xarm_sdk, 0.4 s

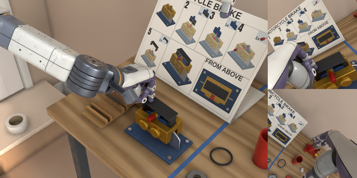R 621 -66 1319, 0 0 -100, 100 0 0, 96, tips 15 -12 123, 21 106 124, 4 106 125, -13 107 122, -28 104 102. L 606 122 994, 32 -10 -94, -95 2 -32, 0, tips 21 -44 80, 17 -48 125, 6 -44 74, -10 -40 67, -22 -39 60. Camera 131 -275 1554, 55 52 -65, 68 -74 -2
right.set_servo_cartesian([620.7, -65.8, 1319.5, 180.0, 0.0, 90.0])
right.set_gripper_position(850)
right.move_thumb(14.9, -11.9, 123.1)
right.move_index(21.1, 105.6, 124.2)
right.move_middle(3.9, 106.2, 125.3)
right.move_ring(-12.6, 106.7, 121.6)
right.move_little(-28.1, 104.3, 102.2)
left.set_servo_cartesian([605.6, 121.9, 993.8, -161.3, -5.0, -93.1])
left.set_gripper_position(0)
left.move_thumb(21.3, -43.8, 80.5)
left.move_index(17.1, -48.4, 124.7)
left.move_middle(6.3, -43.5, 74.3)
left.move_ring(-9.9, -39.8, 66.5)
left.move_little(-21.9, -38.9, 59.5)

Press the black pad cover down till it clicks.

right.set_servo_cartesian([621.7, -65.6, 1319.3, 180.0, 0.0, 90.0])
left.set_servo_cartesian([606.6, 122.2, 994.5, -161.6, -4.9, -93.0])
left.move_thumb(22.1, -44.3, 81.3)
left.move_index(17.1, -49.2, 124.7)
left.move_middle(6.3, -43.5, 74.2)
left.move_ring(-9.9, -39.8, 66.4)
left.move_little(-21.9, -38.9, 59.4)
